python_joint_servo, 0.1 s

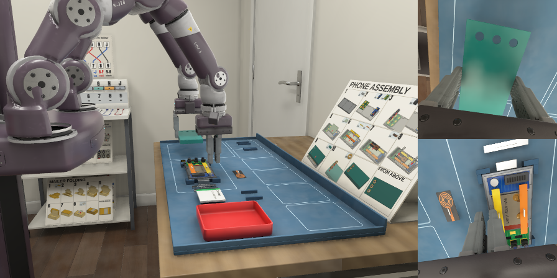R joints -22 32 24 89 2 35 -69, 453 -24 57, 1 2 -100, -100 0 -1, 9. L joints 6 16 33 100 0 31 -97, 415 227 77, 0 0 -100, 100 -1 0, 75. Torso joints 660. Base. Camera 274 -927 324, 18 96 -22, 98 -18 -1
right.servo_j([-0.388, 0.554, 0.411, 1.548, 0.031, 0.612, -1.204])
right.gripper.move(0.009)
left.servo_j([0.104, 0.275, 0.579, 1.741, -0.005, 0.549, -1.685])
left.gripper.move(0.075)
torso.move(0.660)
base.move(0.000, 0.000, 0.000)

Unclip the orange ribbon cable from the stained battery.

right.servo_j([-0.422, 0.506, 0.436, 1.609, 0.018, 0.579, -1.160])
left.gripper.move(0.065)
